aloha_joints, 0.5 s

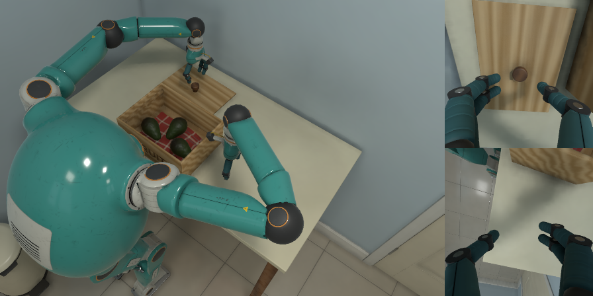R joints 99 107 -60 141 113 -88 40, 313 -295 192, 1 0 -100, 94 33 1, 65, tips 0 -42 145, 12 41 146, -12 41 146. L joints 110 38 -82 58 -83 86 -138, 630 107 97, 0 0 -100, -100 2 0, 61, tips 0 39 146, 12 -38 147, -12 -38 147. Torso joints 423. Base. Camera -207 -582 1135, 48 30 -82, 60 -80 6
[1.922, 0.669, -1.429, 1.010, -1.445, 1.495, -2.415, 0.48, 0.000, 0.039, 0.146, 0.012, -0.038, 0.147, -0.012, -0.038, 0.147, 1.730, 1.863, -1.042, 2.454, 1.971, -1.537, 0.704, 0.52, 0.000, -0.042, 0.145, 0.012, 0.041, 0.146, -0.012, 0.041, 0.146, 0.423, 0.000, 0.000, 0.000]

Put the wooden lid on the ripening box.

[1.851, 0.645, -1.447, 1.010, -1.481, 1.421, -2.424, 0.47, 0.000, 0.039, 0.146, 0.012, -0.037, 0.147, -0.012, -0.037, 0.147, 1.730, 1.863, -1.042, 2.454, 1.970, -1.537, 0.704, 0.52, 0.000, -0.042, 0.145, 0.012, 0.041, 0.146, -0.012, 0.041, 0.146, 0.423, 0.000, 0.000, 0.000]
